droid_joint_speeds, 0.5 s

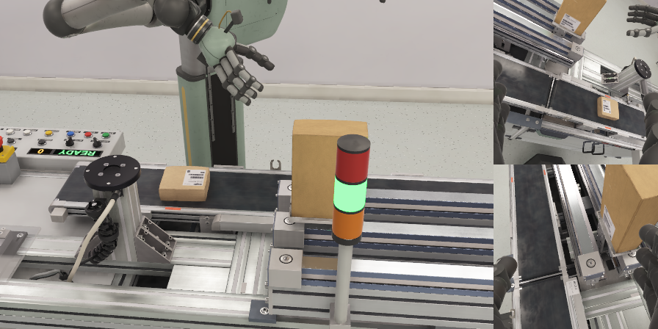R joints 140 80 -113 110 -57 18 -172, 588 -343 357, 65 46 -61, 57 -82 -2, 115, tips 0 -67 145, 23 65 147, 0 65 147, -23 65 147. L joints 95 63 -41 132 -68 16 -120, 461 105 445, 49 -72 -49, -58 -69 43, 126, tips 0 76 145, 23 -74 147, 0 -74 147, -23 -74 147. Torso joints 742. Camera 1530 -1091 931, -67 50 -55, 62 79 -3

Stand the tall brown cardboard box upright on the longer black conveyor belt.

[0.26, -0.68, -0.82, -0.66, 0.55, 0.46, -0.02, 0.13, 0.000, 0.001, 0.000, 0.000, 0.000, -0.001, 0.000, 0.000, -0.001, 0.000, 0.000, -0.001, 0.00, 0.00, 0.00, 0.00, 0.00, 0.00, 0.00, 0.00, 0.000, 0.000, 0.000, 0.000, 0.000, 0.000, 0.000, 0.000, 0.000, 0.000, 0.000, 0.000, 0.000]
